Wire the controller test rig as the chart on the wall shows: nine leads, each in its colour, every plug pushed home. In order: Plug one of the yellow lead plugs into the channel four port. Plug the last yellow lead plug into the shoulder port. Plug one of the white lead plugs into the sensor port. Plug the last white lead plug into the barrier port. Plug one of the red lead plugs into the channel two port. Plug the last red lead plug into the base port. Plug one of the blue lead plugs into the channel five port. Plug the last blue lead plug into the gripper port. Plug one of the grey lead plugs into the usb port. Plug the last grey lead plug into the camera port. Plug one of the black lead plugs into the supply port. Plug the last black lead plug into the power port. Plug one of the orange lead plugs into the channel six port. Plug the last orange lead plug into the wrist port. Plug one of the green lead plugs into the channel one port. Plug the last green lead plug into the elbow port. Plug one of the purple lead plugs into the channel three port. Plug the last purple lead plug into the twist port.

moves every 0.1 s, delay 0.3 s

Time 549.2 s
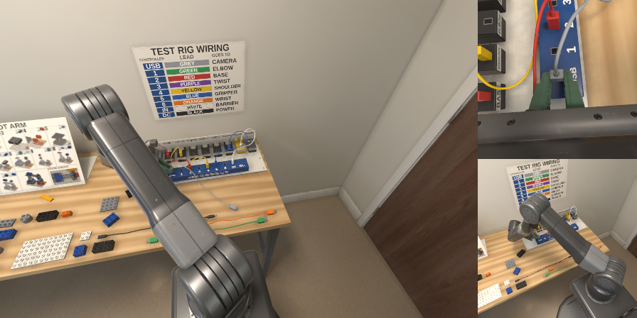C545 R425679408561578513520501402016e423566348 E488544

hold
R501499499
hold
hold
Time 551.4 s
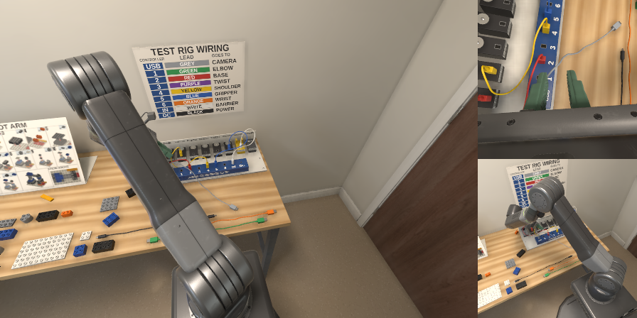C544 R435650402563578505543471414025e435545339 E488544

R535503481473478499500
R536503481472478500500
R536503481472478501500
R535503482472479501500
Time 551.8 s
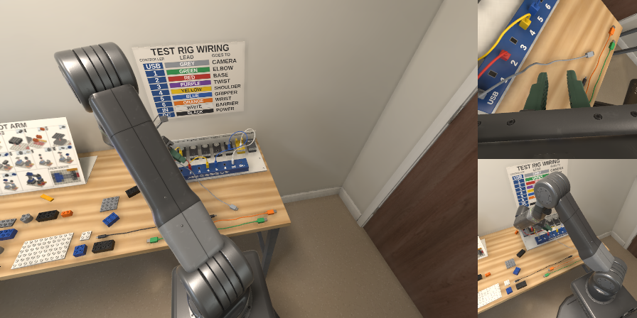C544 R447651394565576496563444446025e439542339 E488544

R534504483472479502500
R534504483472479503500
R534504482472479503500
R533503480471479504500
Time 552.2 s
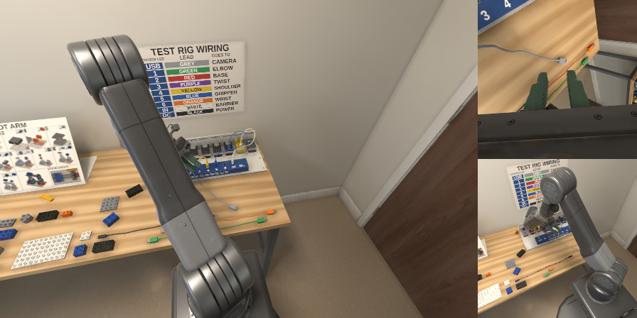C544 R464653386567573485574433502025e447539341 E488544

R533502480471480505500
R533504480471480506500
R532507481471480506500
R532513480471481507500
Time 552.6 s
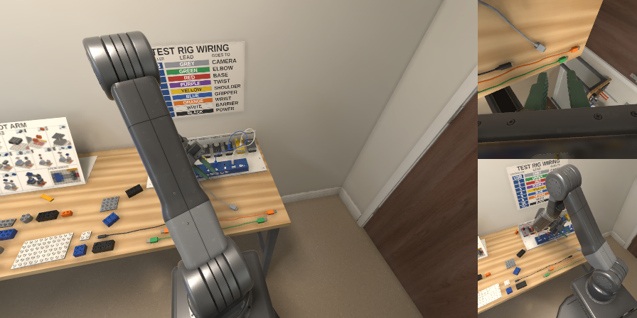C544 R478655378568569476570449550025e452538343 E488544

R530520480472482507500
R525534482478485506500
R517545487484490505500
R509541493491495503500
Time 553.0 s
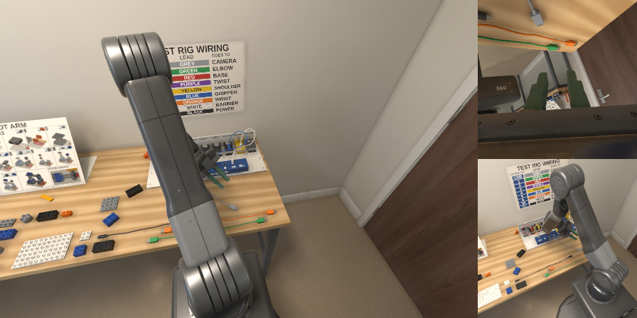C544 R492661370570564467554485583025e455542349 E488544

R504528497
R501513498
R500504499
hold
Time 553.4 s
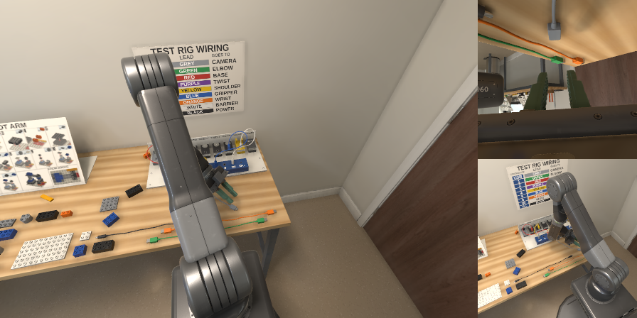C544 R497677366570561464546501589025e453554360 E488544

hold
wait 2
R500512501500502500500
R499523503500504500500
R499524503500504500500
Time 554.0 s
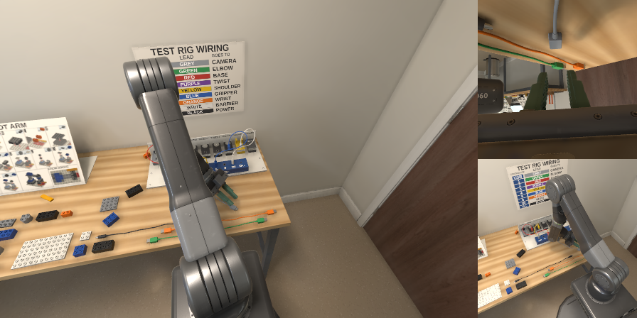C544 R496678366570562464546500589025e453555360 E488544

R498518501
R499513499
R499510500
R499506500
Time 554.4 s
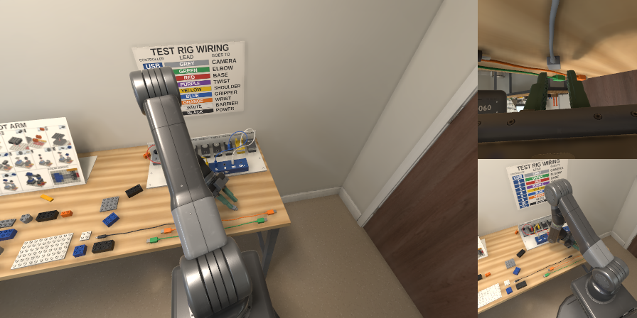C544 R496687367568561460550500587025e451563366 E488544

hold
hold
R500500498
R501500496501500501475
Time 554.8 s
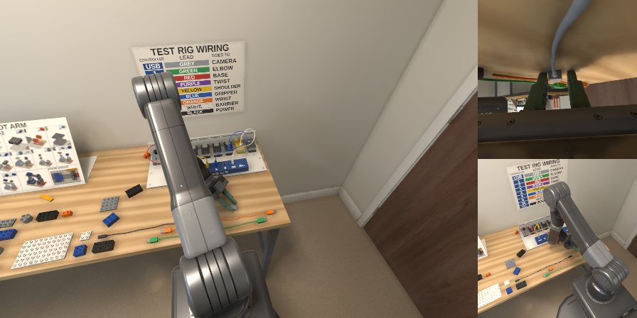C544 R495690368569561461550500587025e451566367 E488544

hold
hold
hold
hold
hold
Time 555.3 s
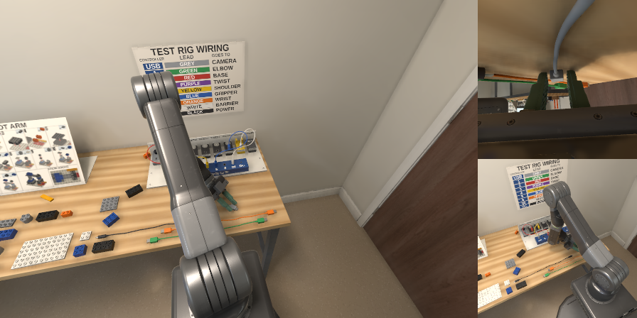C544 R496690367568562461550500587025e451565367 E488544

hold
hold
R502487499
R503472499
R501456499
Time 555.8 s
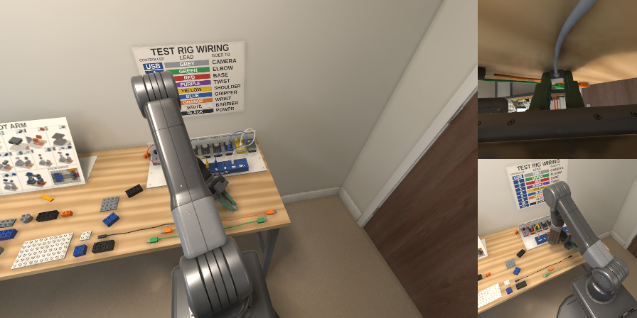C544 R496690367568562461550500587016e451565367 E488544

R498446500
R496442501499500500500
R493444503499499502500
R484448510499498508500
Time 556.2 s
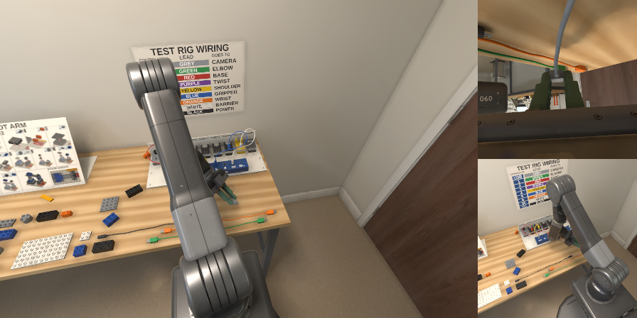C544 R496676367568563461550500587016e453556361 E488544

R474455518499498514500
R463469527499497520500
R455483534499495524500
R451492535500494526500
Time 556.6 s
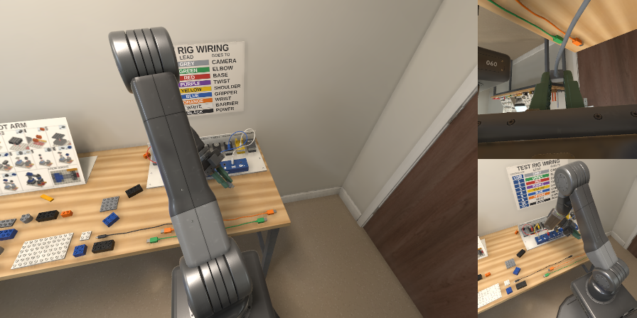C544 R490653370563568462548504588016e459538346 E488544

R450496535501494527500
R449497534502493528500
R447497534503493527500
R447495534504493527500
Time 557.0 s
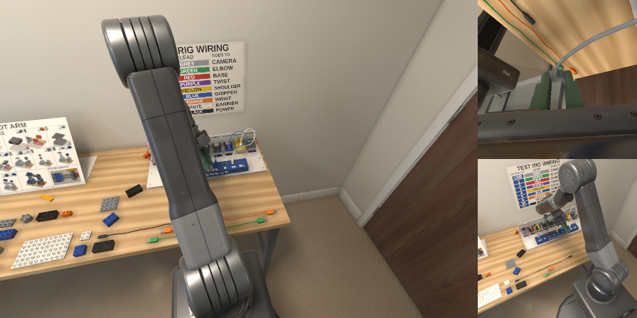C544 R471646384539585465537520591016e462532340 E488544

R447494533504493527500
R448495533505493527500
R447496534506493527500
R448495535507493526500
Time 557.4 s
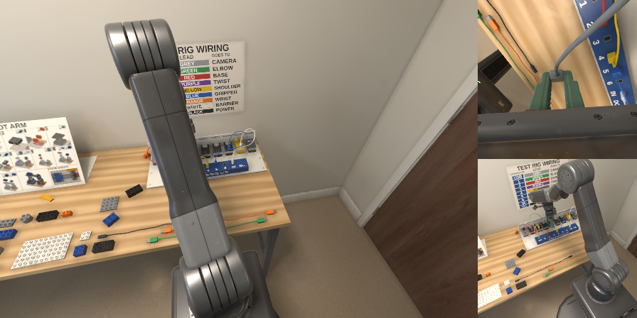C544 R446644401502596472514527595016e461535343 E488544

R449494534508493526500
R449495534509493526500
R449499534510494526500
R454512531509495523500
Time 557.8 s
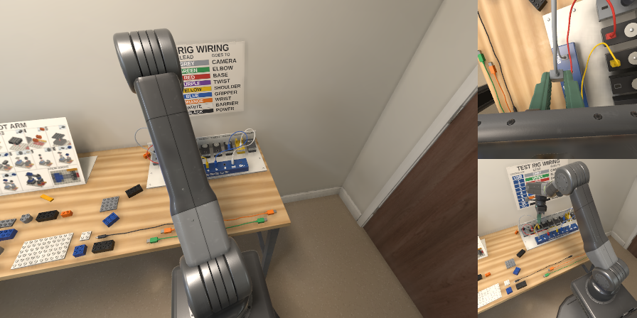C544 R423642415468593479494520598016e460540349 E488544

R463526526508496519500
R477539517505498512500
R490547508
R498551501501500502500
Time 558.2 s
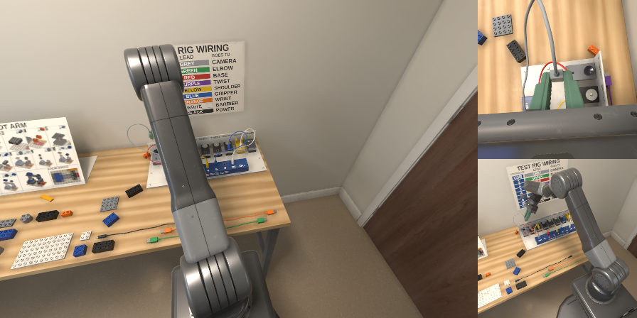C544 R405645427444581486482505598016e458547356 E488544

R502549498
R503539498
R502526499
R501512499
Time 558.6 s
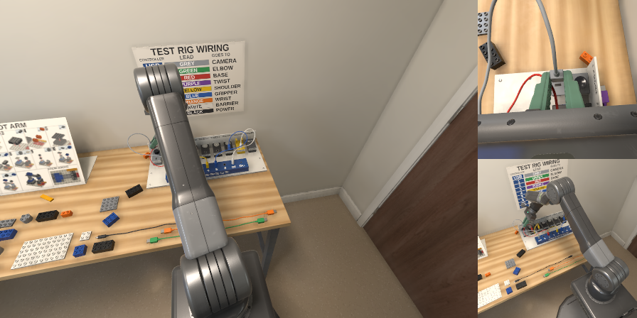C545 R401667431437577487480500598016e454563366 E488544

R501503499
hold
hold
hold
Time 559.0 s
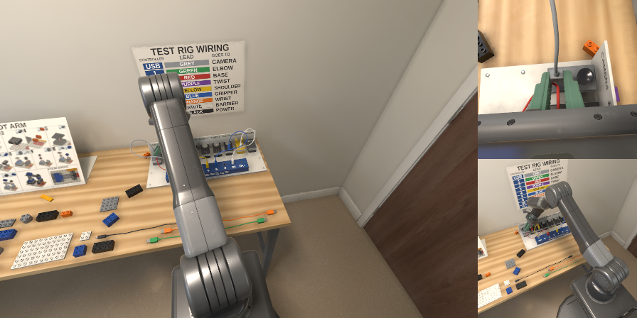C545 R401674431437577488480500598016e454567369 E488544

R500502499
R500504498
R500505497
R500505497
R500505499
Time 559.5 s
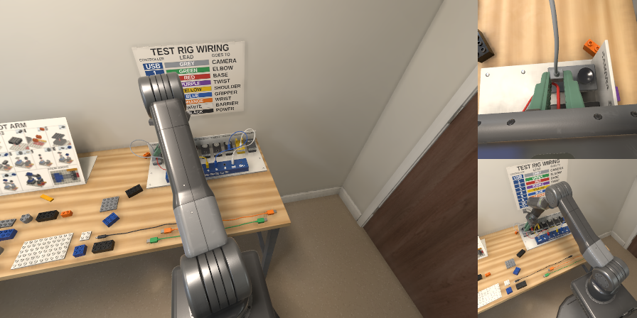C544 R401675431438577488480500598016e453567369 E488544

R500505500
hold
hold
hold
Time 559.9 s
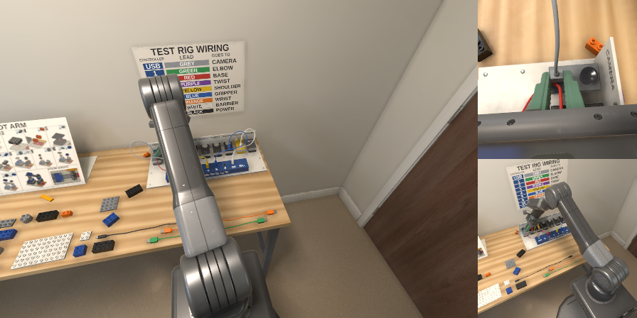C544 R401677430437577488480500598016e453568369 E488544

R500504498500501499500
R500507498
R499510499500500498500
R499513499500499497500
hold
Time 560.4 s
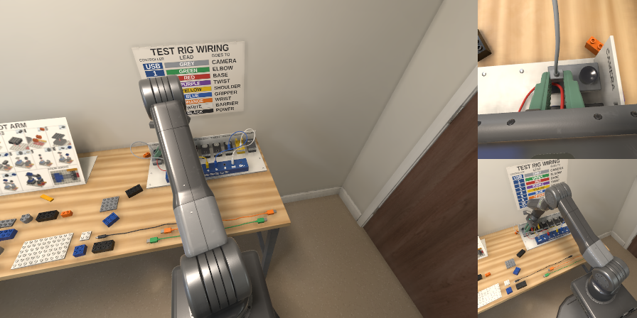C544 R401678430437577488481500598016e453569370 E488544

hold
R500505499500501499500
R501500499500501500500
hold
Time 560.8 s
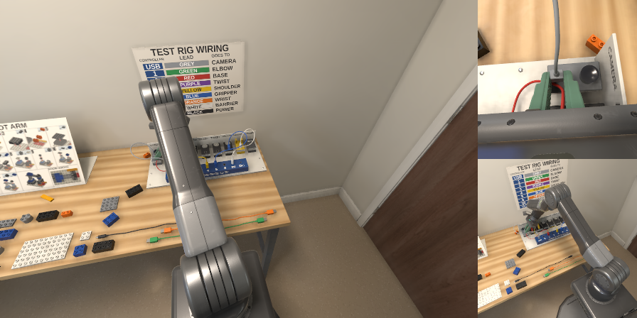C544 R400679431438578488480500598016e452570371 E488544

R501499499
hold
hold
R501499499500500500514
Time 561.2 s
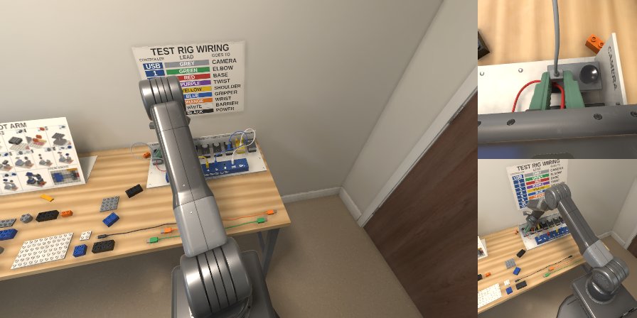C544 R401679430438577488481500598016e453569370 E488544

R501499499500500500509
hold
hold
hold
hold
